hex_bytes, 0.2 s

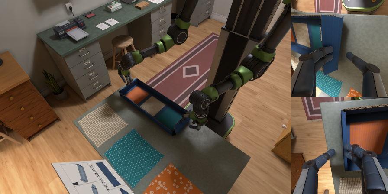R -195 883 885, 1 100 -1, 72 -1 -69, 22, tips 0 -20 146, 12 19 147, -12 19 147. L 185 871 522, -31 91 29, 66 42 -63, 33, tips 0 26 146, 12 -25 146, -12 -24 147. Base. Camera 950, -5 77 64, 100 7 0

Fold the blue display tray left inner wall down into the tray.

800800800800800800BFC8008008008008008008008008008017788427CC7FF7FFBB9800800800800800800800800800800800800
